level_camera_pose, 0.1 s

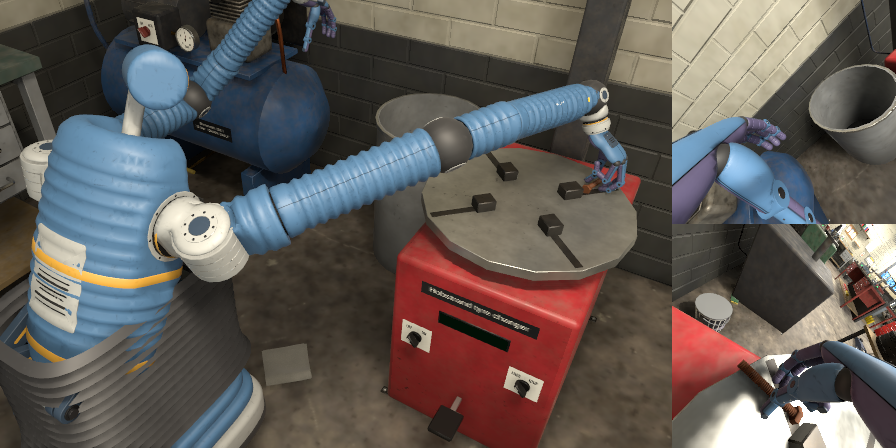R 680 888 1289, -8 99 9, 68 12 -72, 29, tips 15 20 144, 23 64 141, 6 63 142, -9 31 71. L -60 661 1715, 0 100 0, -54 0 -84, 116, tips 15 27 139, 23 -111 142, 6 -111 142, -11 -112 137. Camera 1584, -1 62 78, 100 1 0
R670722572492599509568512428029t500500500i500500500m500500500r500500500 L485665679500600500446500416116t500500500i500500500m500500500r500500500

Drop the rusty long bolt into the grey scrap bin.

R670723572491599509568512428021t500505500i500498501m500496500
